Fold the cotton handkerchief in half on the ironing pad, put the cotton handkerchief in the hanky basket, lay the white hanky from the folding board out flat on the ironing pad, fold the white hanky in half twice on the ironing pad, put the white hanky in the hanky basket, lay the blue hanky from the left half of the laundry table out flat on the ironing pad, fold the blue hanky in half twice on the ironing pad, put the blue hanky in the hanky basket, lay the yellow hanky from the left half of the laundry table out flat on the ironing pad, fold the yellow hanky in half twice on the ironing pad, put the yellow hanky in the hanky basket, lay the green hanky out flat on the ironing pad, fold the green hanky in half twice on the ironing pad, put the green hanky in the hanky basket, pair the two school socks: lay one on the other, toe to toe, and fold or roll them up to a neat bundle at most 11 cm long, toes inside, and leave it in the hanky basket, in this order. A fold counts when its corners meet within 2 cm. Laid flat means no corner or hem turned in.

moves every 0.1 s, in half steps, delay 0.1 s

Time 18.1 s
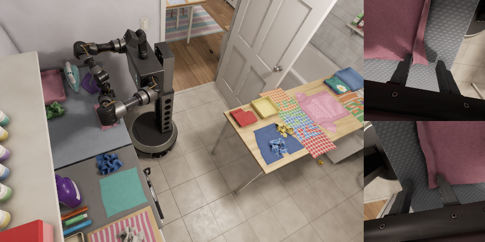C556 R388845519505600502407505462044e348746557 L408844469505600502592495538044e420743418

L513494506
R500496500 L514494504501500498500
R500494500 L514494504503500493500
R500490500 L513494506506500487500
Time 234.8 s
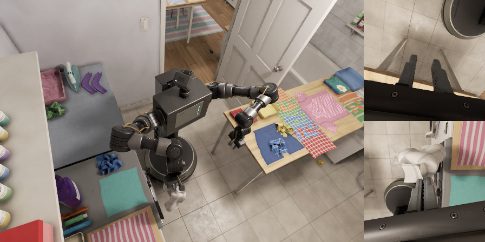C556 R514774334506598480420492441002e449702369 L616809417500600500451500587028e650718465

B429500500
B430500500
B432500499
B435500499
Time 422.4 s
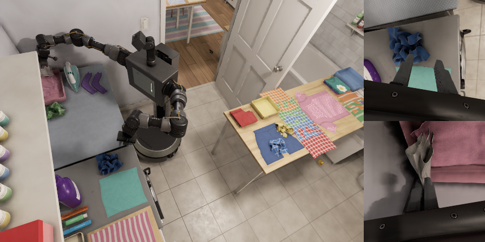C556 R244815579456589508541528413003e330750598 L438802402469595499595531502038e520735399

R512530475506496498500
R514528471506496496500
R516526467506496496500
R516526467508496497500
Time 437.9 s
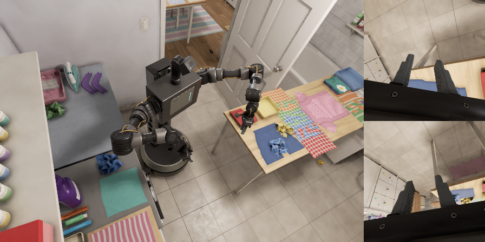C556 R556792376550587500486508599038e463722358 L647802437497595469510531595038e660735519

B570504557
B568504554
B564503550
B560503547
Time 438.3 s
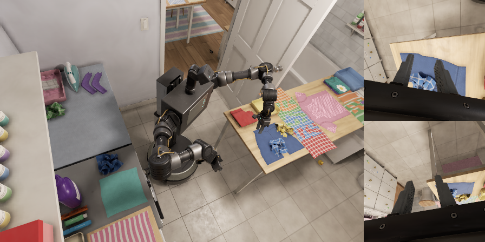C556 R599792365549587508469508595038e510722332 L678802441502595469494531595038e677735524

B554503543
B548502539
B542502532
B534501526
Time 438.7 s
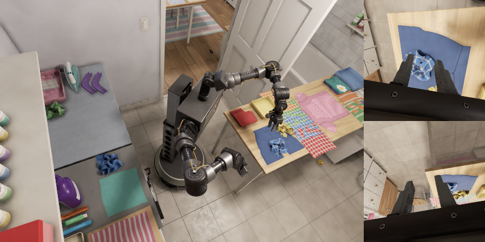C556 R627792362548587514459508591038e539722321 L698802447505595470484531594038e686735528

R496498501 B525501519
B517501512
R492496501 L494496499 B508501506
hold
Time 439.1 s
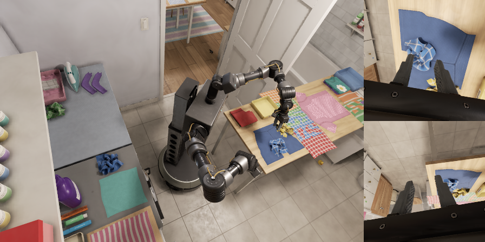C556 R641792362547587516455508589038e559722314 L708802449507595470479531593038e693735531

hold
hold
hold
hold
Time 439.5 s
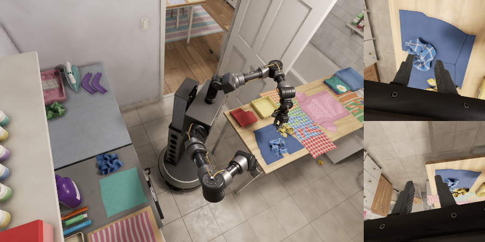C556 R640792362547587516455509589038e559722314 L707802449507595470479531593038e693735530

hold
hold
L502506498500492502500
L507514495499482504500
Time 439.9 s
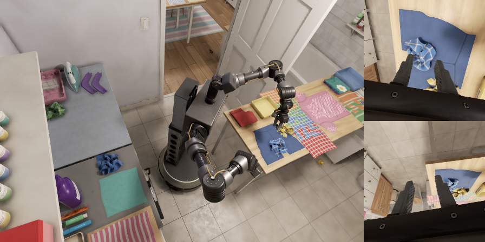C556 R641792362547587516455508589038e559722314 L707802449507595470478531593038e693735531

L511524490499472506500
L512526488499468506500
L512528488497466508500
L514528488497464507496
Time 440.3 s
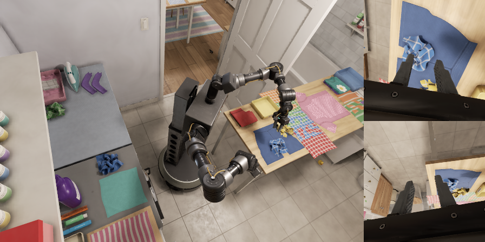C556 R641792362547587516454508589038e559722314 L710807447509595471456530585038e694738528

L513530490497464508500
L515530490499464508500
L514530488499464508500
L514528488497464507500
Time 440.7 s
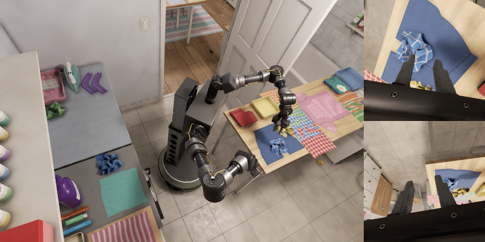C556 R641792362547587516454509589038e559722314 L712813445510595472437528572034e696742525

L512528488497464507500
L512528488497464507500
L512530488499464508500e505512479
L512530488499464508496
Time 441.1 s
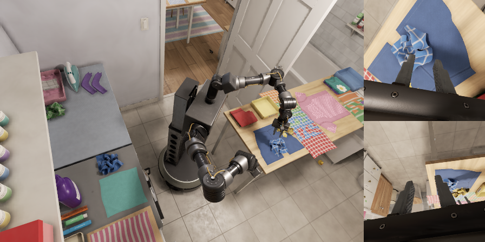C556 R641792362547587516455509589038e559722314 L715820442512596474417525550034e698746520

L513530490499464508500
L513530490497464508500
L515530490497464507507
L515530490497464507500
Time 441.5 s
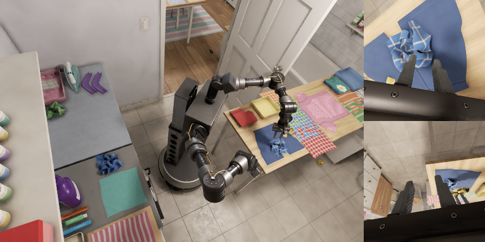C556 R641792362547587516455508589038e559722314 L718826440513596476406520526030e699750516

L512530488497464508500
L512528488499464508500
L512528488499464506500
L512530488497464507500
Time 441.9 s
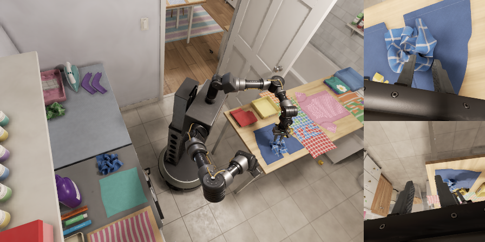C556 R641792362547587516455508589038e559721314 L721832437514597478401514501030e699755511

L511528490497468507500
L511524492499472506496
L507516493499478504500
L503510495499486504500
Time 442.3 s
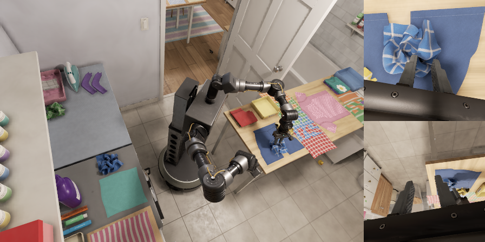C556 R641792362547587516455508589038e559721314 L723837435514597480402510480026e699759507

L502504498
L502502500500498500500
L500500500
hold
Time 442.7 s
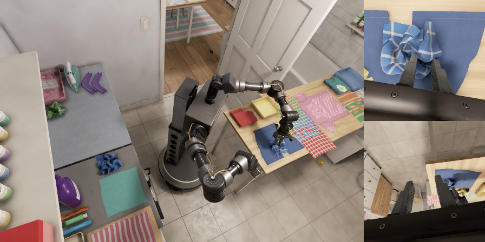C556 R641792362547587516455508589038e559722314 L723838435514597480403509477026e699760507

hold
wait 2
L503510493
L508520483
L510532472
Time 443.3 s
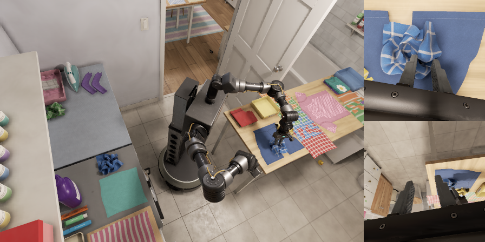C556 R641792362547587516455508589038e559722314 L723838435514597480403509477026e699760506

L512538468e496516460
L510544472
L510540484
L505534493
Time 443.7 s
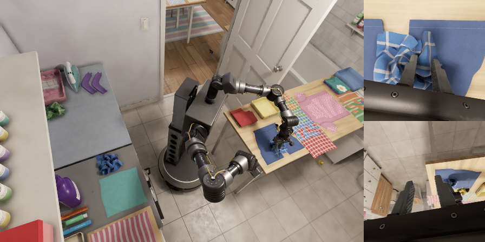C556 R641792362547587516455508589038e559721314 L725846429513597480403509477026e699764499

L503522495
L502512498
hold
L500500500
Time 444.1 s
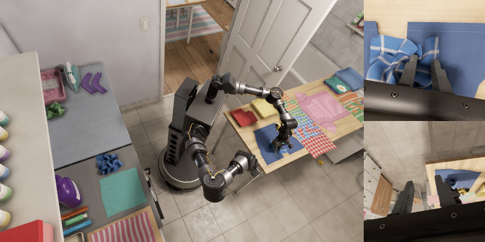C556 R641792362547587516454508589038e559721314 L726851428514597480403509477026e698767497

L498500500500500500495
hold
L500500500500500500495
L500500500500500500495
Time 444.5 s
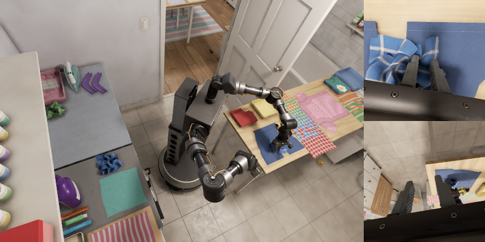C556 R641792362547587516454508589038e559721314 L726851428514597480403509477021e698767497

hold
hold
L500500500500500500495
hold
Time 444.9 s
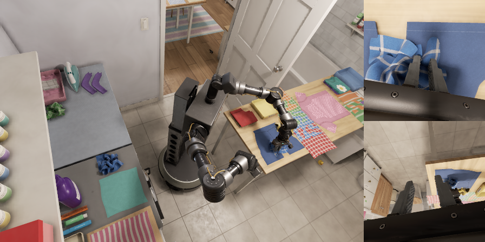C556 R641792362547587516455508589038e559721314 L726851428514597480403509477011e698767497

L500500500500500500497
hold
L500498500500500500497
hold
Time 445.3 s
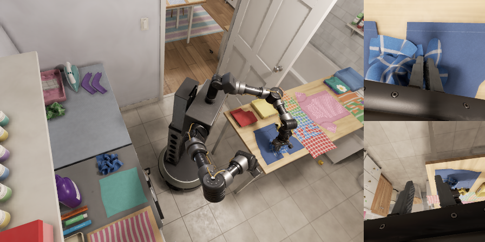C556 R641792362547587516455508589038e559721314 L726851428514597480403509477000e698767497

hold
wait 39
L500500500500500500538
hold
hold
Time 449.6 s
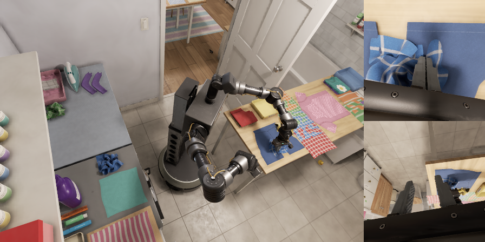C556 R641792362547587516454508589038e559721314 L726851428514597480403509477008e698767497

hold
hold
hold
L498502500500500502500
L494506501499500506500
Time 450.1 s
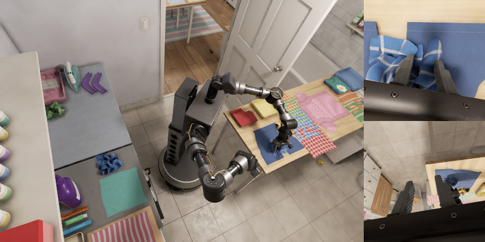C556 R641792362547587516454508589038e559721314 L726851428513597480403508477038e698768497

L490510501497502510500
L488514502496502513500
L490516501497500510500
L496516501499500504500
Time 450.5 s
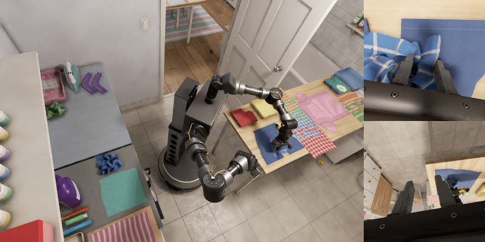C556 R641792362547587516454508589038e559721314 L724854428506597478402501478038e698770497

L498516498
L500510498
L500506500
hold
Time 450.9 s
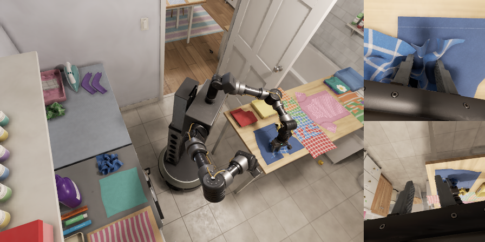C556 R641792362547587516455508589038e559721314 L724856428505597478402500478038e698771497

L500504500500500500495
hold
hold
L500504502500500500497
hold
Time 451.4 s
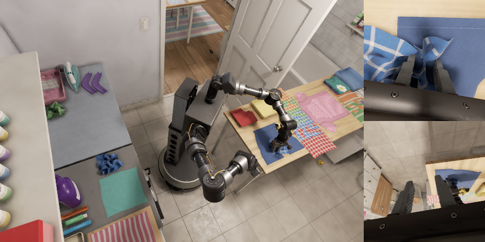C556 R641792362547587516455508589038e559721314 L724856428505597478402500478030e698771497

hold
L500504502500500500495
hold
L500504502502500500497
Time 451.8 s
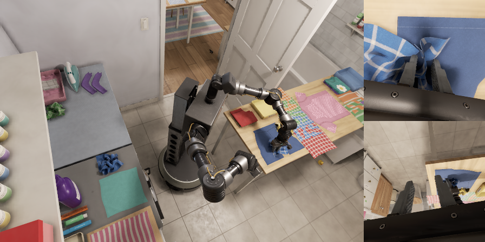C556 R641792362547587516455508589038e559721314 L724856428505597478402500478026e698771497

hold
hold
L500504500500500500500
L500504500500500500495
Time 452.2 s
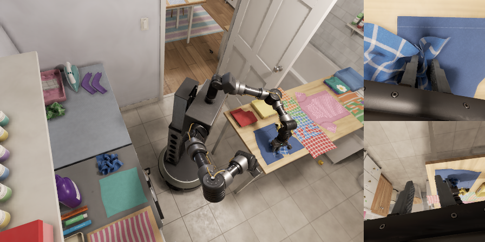C556 R641792362547587516455508589038e559721314 L724856428505597478402500478023e698771497

hold
L502504502500500500497
hold
hold
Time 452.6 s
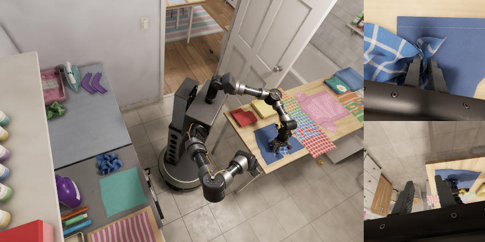C556 R641792362547587516455508589038e559721314 L724856428505597478402500478016e698771497

hold
L500504502500500500495
hold
L500504502502500500497
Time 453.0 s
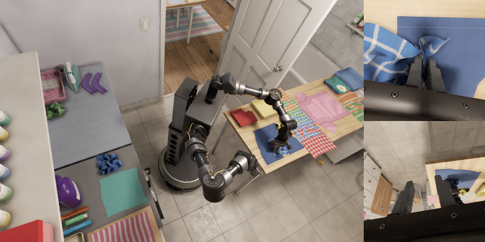C556 R641792362547587516455508589038e559721314 L724856428505597478402500478011e698771497

hold
hold
hold
L500504500500500500497
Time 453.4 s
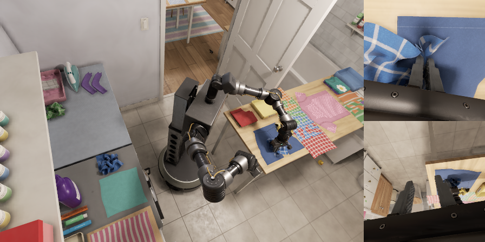C556 R641792362547587516455508589038e559721314 L724856428505597478402500478007e698771497

hold
hold
hold
L500502500500500500497
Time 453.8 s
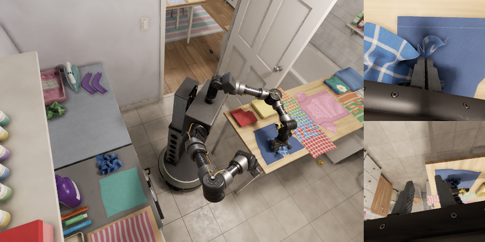C556 R641792362547587516454509589038e559721314 L724856428505597478402500478002e698771497

hold
hold
L500502500500500500504
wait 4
L503480504
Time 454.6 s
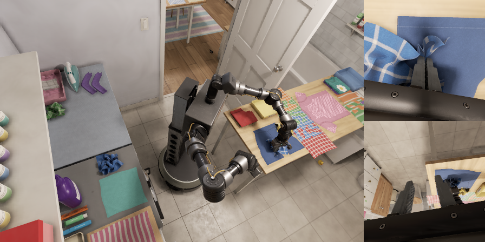C556 R641792362547587516454508589038e559721314 L724856428505597478402500478002e698771497

L503456506
L505424507
L504408512
L503398510500500498500e498430516
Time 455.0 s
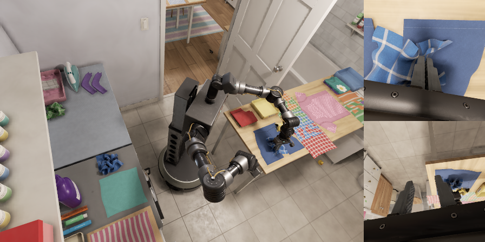C556 R641792362547587516454508589038e559721314 L725843429505597478402500478002e699763500

L501400508497500496500e496426517
L499398506495498495500e494424527
L495398505493498491500e493430533
L492400503490498489500e491440534
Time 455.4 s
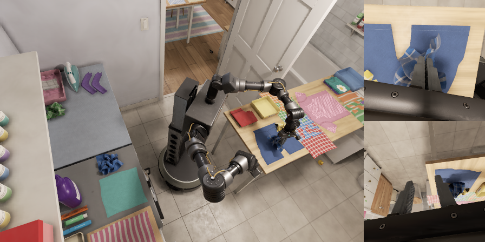C556 R641792362547587516455508589038e559721314 L725824430509596475403503477002e698752503

L492394501488498488500e485430537
L492394501488498488500e481428535
L490396501490498487500
L488400500490498487500
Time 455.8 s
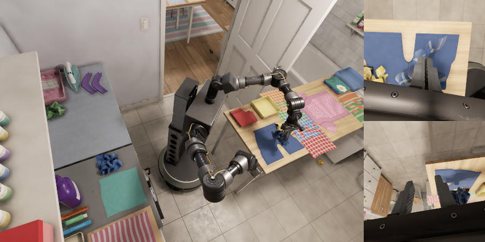C556 R641792362547587516454508589038e559722314 L723803431518593468404510475002e695738511

L485402496490498487500e477442524
L478402491488498488500e470434518
L471402484488498488500e469438513
L465404479488498488500e472446504
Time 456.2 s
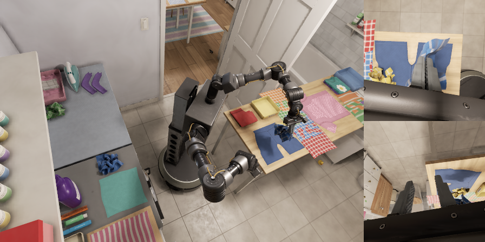C556 R641792362547587516454508589038e559722314 L720783430527588461405517473002e691726516

L462406477490496487500
L460406475490496487500e465442497
L460410475490498487500e457436498
L460408474488498488500e457440496
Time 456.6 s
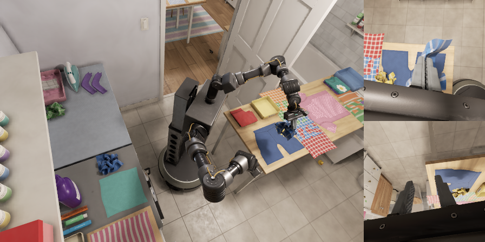C556 R641792362547587516454508589038e559722314 L711761424536581454408524469002e682711516

L460408475488498488500e459448494
L463416479490498487500
L469426480492498489500
L477442483493498491500
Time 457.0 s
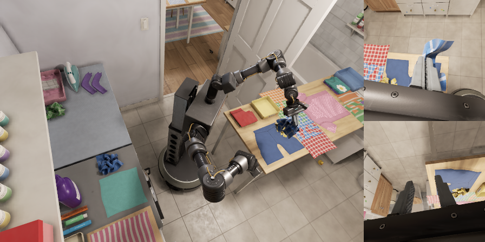C556 R641792362547587516454508589038e559722314 L703743420544574449411529466002e674701515

L484462488495500495500
L491480495
hold
hold
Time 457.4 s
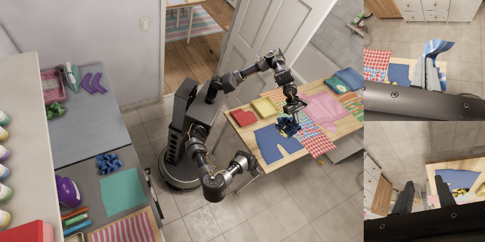C556 R641792362547587516454508589038e559722314 L701738418545572448411530465002e672699514

hold
hold
hold
hold
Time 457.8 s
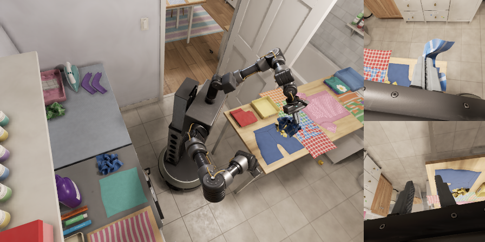C556 R641792362547587516454508589038e559722314 L701738418545572448411530465002e672699514

hold
hold
hold
hold
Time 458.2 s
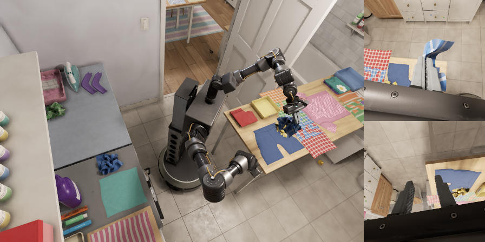C556 R641792362547587516455508589038e559722314 L701738418545572448411530465002e672699514

hold
hold
hold
hold
